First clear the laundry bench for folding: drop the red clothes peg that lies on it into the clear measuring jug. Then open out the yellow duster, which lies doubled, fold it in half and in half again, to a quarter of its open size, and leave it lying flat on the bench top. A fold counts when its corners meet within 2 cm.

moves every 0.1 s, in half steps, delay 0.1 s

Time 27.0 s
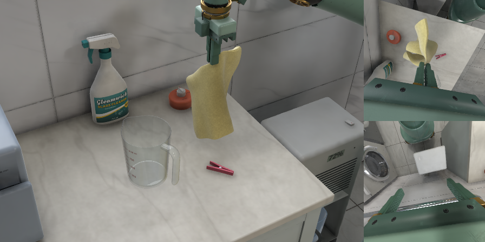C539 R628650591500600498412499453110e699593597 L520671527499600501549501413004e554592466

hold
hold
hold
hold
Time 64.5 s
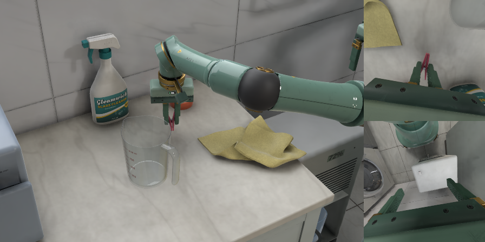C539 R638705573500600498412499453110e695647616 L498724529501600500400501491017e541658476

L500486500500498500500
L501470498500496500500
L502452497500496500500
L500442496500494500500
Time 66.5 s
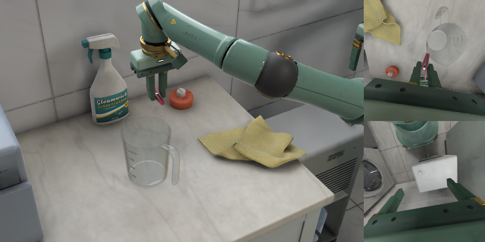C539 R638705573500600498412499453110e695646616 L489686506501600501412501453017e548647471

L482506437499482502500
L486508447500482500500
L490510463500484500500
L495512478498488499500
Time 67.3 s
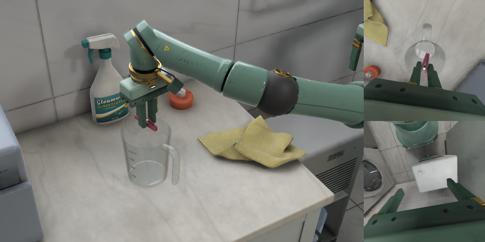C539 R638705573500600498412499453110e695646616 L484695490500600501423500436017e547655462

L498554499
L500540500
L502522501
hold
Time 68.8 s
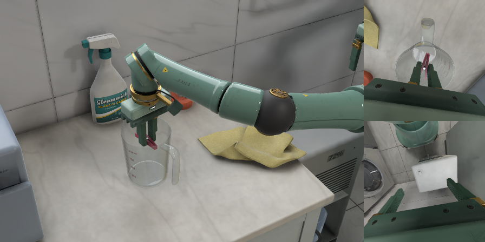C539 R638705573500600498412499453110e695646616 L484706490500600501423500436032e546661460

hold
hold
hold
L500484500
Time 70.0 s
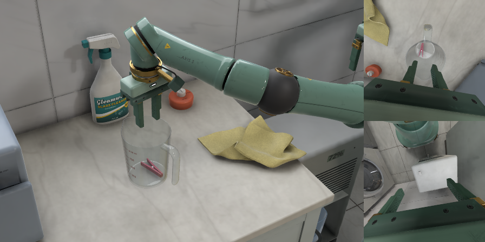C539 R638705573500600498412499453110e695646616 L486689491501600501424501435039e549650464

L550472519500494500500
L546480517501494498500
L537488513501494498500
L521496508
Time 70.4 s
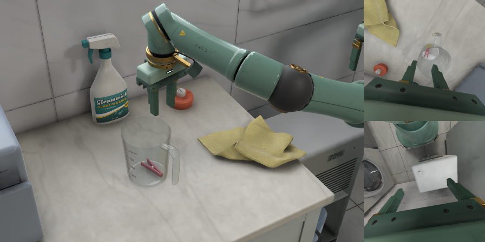C539 R638705573500600498412499453110e695646616 L495684495500600501427501431039e554645459

L506498501500500500504
L501500498
hold
hold
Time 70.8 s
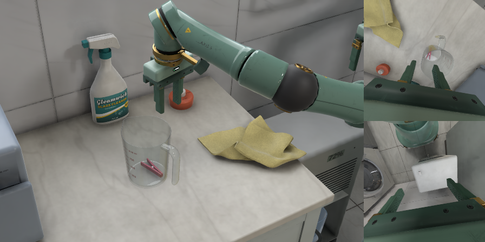C539 R638705573500600498412499453110e695646616 L497684496500600501428501431043e554645458

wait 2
L500498500500500500503
hold
L502498501500500500494
hold
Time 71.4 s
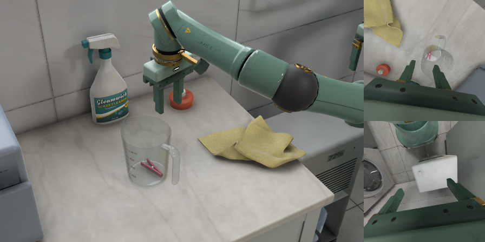C539 R638705573500600498412499453110e695646616 L496684496500600501428501431045e554645459

hold
hold
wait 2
L515500507500494500500
L533502515500488500500
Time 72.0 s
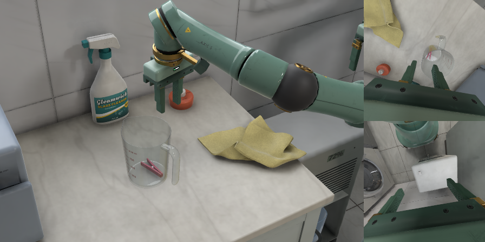C539 R638705573500600498412499453110e695646616 L497684496500600501428501431040e554645459

L550502526500480500500
L560506532500474500500e525480482
L564510533501472498500
L564514533501472498500
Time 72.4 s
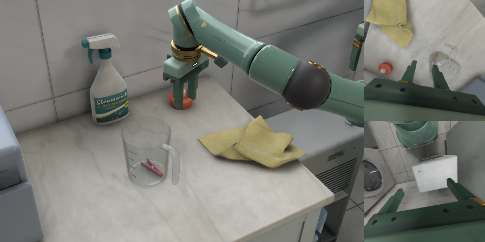C539 R638705573500600498412499453110e695646616 L509686504500600501443500418040e560640454

L564516533501472498500
L562518533501472498500
L558518531500472500500
L557520530500472500500e512492496
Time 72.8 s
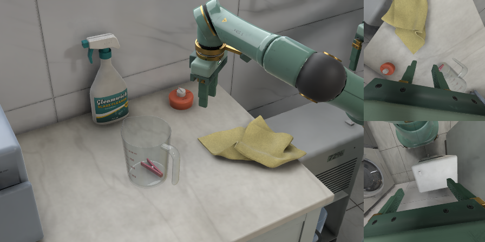C539 R638705573500600498412499453110e695646616 L521689511500600500459500409040e565636454

L557524530503472499500e502504492
L555526529503472499500e504498498
L556528527501470498500e505494503
L554532526501472498500e496504500
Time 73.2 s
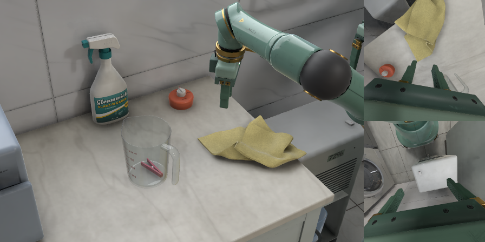C539 R638705573500600498412499453110e695647616 L534696519499600501483500402040e567633454

L551538524501472498500e494504501
L550542521501472498500e498494508
L550544521500472500500e498490515
L547542519502474501500e496490518
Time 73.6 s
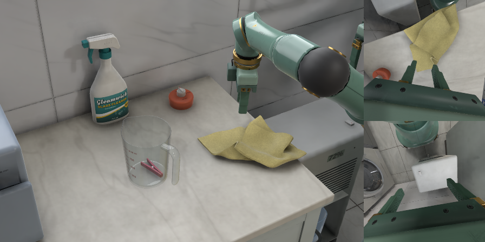C539 R638705573500600498412499453110e695646616 L544705524499600500504500400040e566633456

L537538516503478499500e497492517
L526526511501484498500e496494514
L513512506501492498500
L504504500
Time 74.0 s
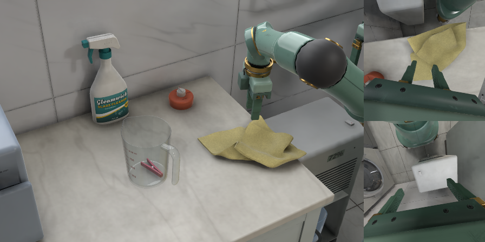C539 R638705573500600498412499453110e695646616 L550711527499600501517501401040e565631459

hold
hold
L487498499500498500500
L472500499500494500500
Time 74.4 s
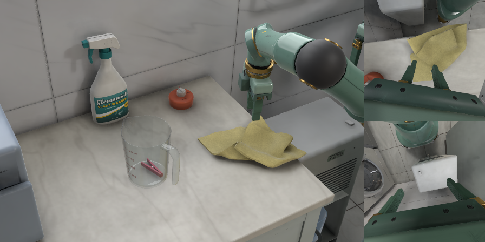C539 R638705573500600498412499453110e695646616 L549711527499600501517501402040e565632459

L457504502500490500500
L445508501499488502500
L446514500499486502500
L449516499500486500500
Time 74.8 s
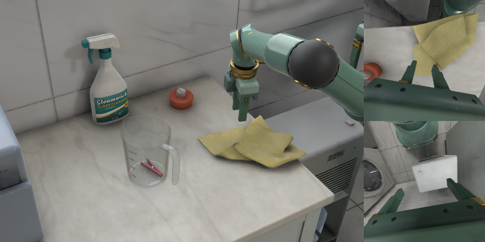C539 R638705573500600498412499453110e695646616 L538713527499600500526500403040e561633462

L452518501502486501500
L457522502502488501500
L461524499499490502500
L461526499499490502500
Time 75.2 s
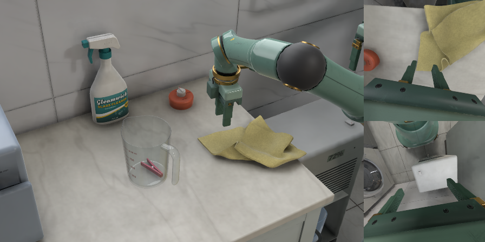C539 R638705573500600498412499453110e695646616 L528718528500600500535501406040e557637465

L465534500502492501500
L471542498502494501500
L480546497e476532504
L491548499499498502500e480532502
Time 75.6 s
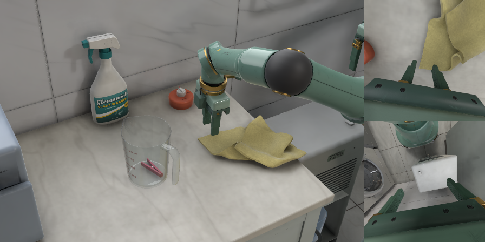C539 R638705573500600498412499453110e695646616 L521727527500600501539501408040e551643467

L498540499e485524502
L502530501e492514502
L502514501
hold
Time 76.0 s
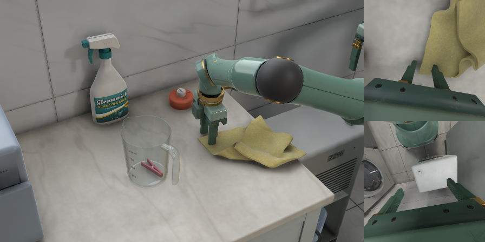C539 R638705573500600498412499453110e695647616 L521733528499600500540501408040e549647467

L501506498
hold
L501506498503498499495
hold
hold
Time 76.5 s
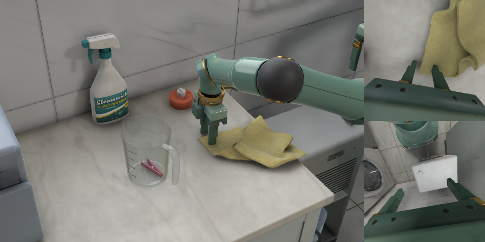C539 R638705573500600498412499453110e695647616 L521733527499600500540501409035e549647467

hold
L502506501500500500495
hold
L500506500502500501494
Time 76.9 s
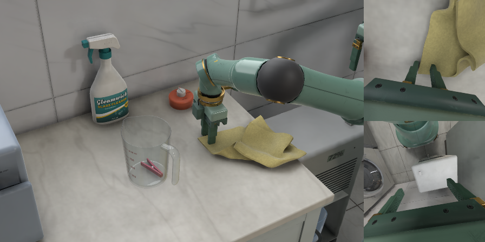C539 R638705573500600498412499453110e695647616 L521733527499600500540500408030e549646467

hold
L500506500503500499493
hold
L500506500500500500490
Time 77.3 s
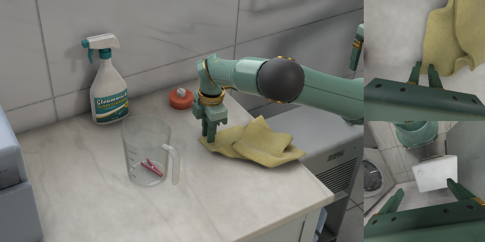C539 R638705573500600498412499453110e695647616 L521733528499600501540501408020e549647467

L500506500500500500493
hold
L502506497500500500496
hold
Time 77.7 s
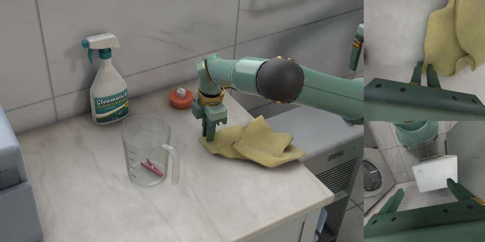C539 R638705573500600498412499453110e695647616 L520733528499600501540501408014e549647467

hold
hold
L501508498501500498497
hold
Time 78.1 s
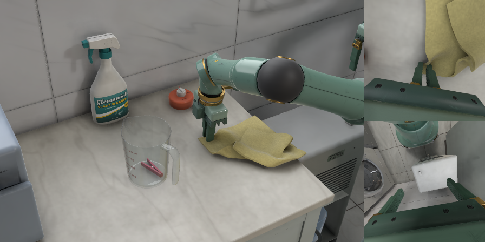C539 R638705573500600498412499453110e695647616 L520733528498600501540501408011e549646467

hold
L501508498498500499500
hold
hold
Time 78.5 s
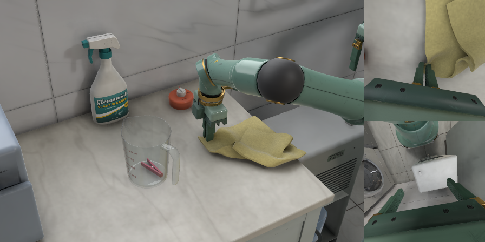C539 R638705573500600498412499453110e695647616 L520733528499600501540501408007e549647467

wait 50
L498500499
L493492500
L487482502
L486474503500500500495
